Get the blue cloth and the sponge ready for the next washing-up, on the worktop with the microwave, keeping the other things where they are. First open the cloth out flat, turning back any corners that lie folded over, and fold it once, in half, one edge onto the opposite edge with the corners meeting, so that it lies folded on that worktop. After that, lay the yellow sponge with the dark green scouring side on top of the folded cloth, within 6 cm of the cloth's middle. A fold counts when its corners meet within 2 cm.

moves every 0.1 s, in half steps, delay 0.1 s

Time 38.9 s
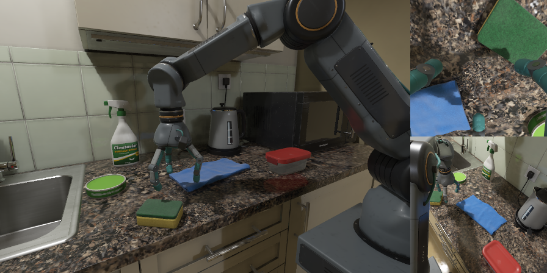C513 R478556368500600501401500513097t500443646i549528647m451528647e551466357

R480500425
R489500458498504500500
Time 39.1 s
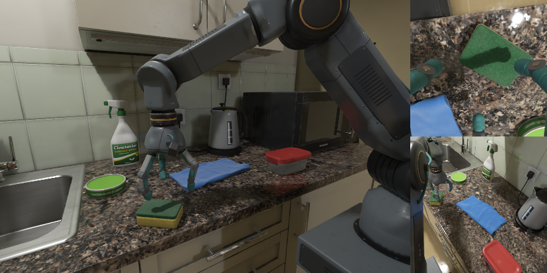C513 R475556359500600501401500516097t500443646i549528647m451528647e550467353

R497498480
R500498494
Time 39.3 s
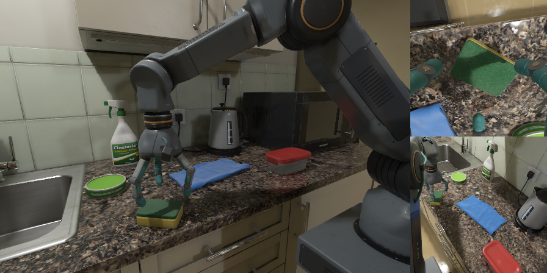C513 R474556355500600500401500517097t500443646i549528647m451528647e549467352

hold
hold
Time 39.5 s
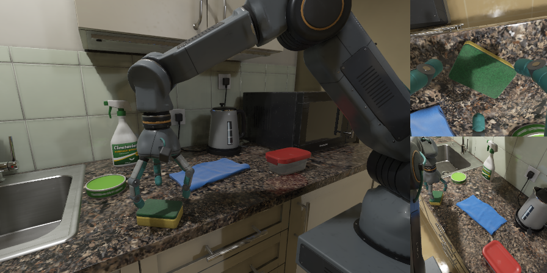C513 R474556355500600500401500517097t500443646i549528647m451528647e549468352

hold
R502516502
R500534502
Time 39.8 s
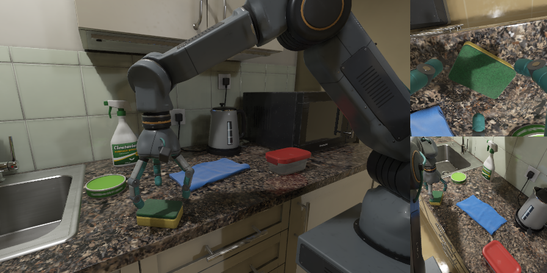C513 R474557355500600500401500517097t500443646i549528647m451528647e549468352

R500552502
R500558502
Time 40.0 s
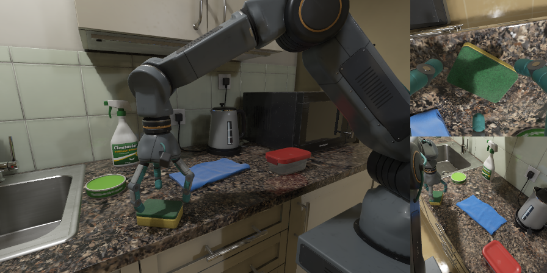C513 R474561355500600500401500517097t500443646i549528647m451528647e547469352

R502554502
R502544502
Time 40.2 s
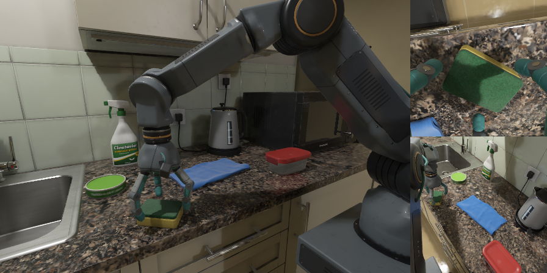C513 R474567355500600500401500517097t500443646i549528647m451528647e546470352

R502528500
R502514500
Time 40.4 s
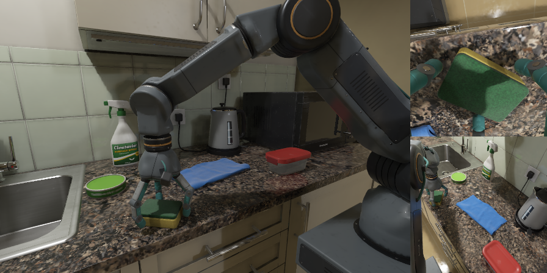C513 R474569355500600500401500517097t500443646i549528647m451528647e545471353

hold
hold
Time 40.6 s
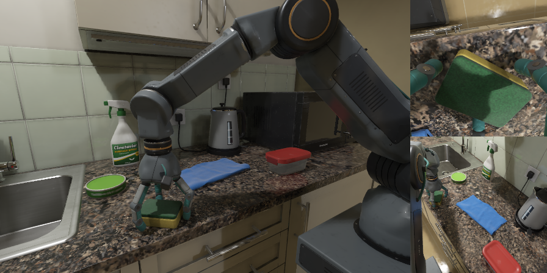C513 R474570355500600500401500517097t500443646i549528647m451528647e545471352

hold
Rt500512500i490494500m510494500
hold
Rt500511500i490494500m510494500
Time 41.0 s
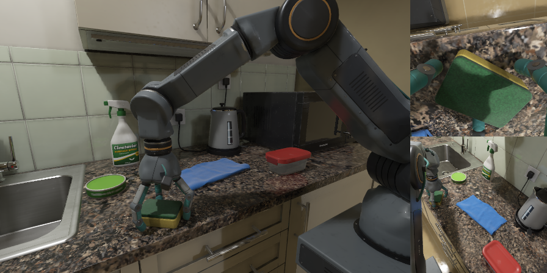C513 R474570355500600500401500517087t500449647i545526647m455526647e545471353

Rt500511500i490494500m510494500
Rt500511500i489494500m511494500
